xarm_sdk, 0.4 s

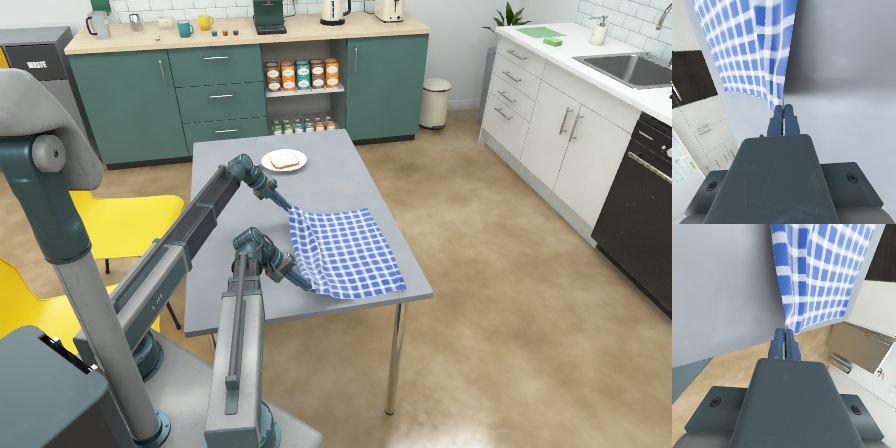R 535 26 794, 43 -44 -79, 57 -55 62, 2. L 832 323 793, 43 -44 -79, -55 57 -61, 2. Camera -264 -586 1763, 68 43 -59, 54 -84 0
right.set_servo_cartesian([535.4, 26.1, 794.2, 142.0, 0.7, 45.4])
right.set_gripper_position(25)
left.set_servo_cartesian([831.6, 323.3, 793.4, -142.1, 0.0, -135.9])
left.set_gripper_position(24)

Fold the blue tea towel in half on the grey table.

right.set_servo_cartesian([517.8, 43.8, 770.4, 152.7, 0.6, 45.5])
right.set_gripper_position(23)
left.set_servo_cartesian([814.0, 340.8, 769.9, -152.2, -0.1, -135.9])
left.set_gripper_position(0)
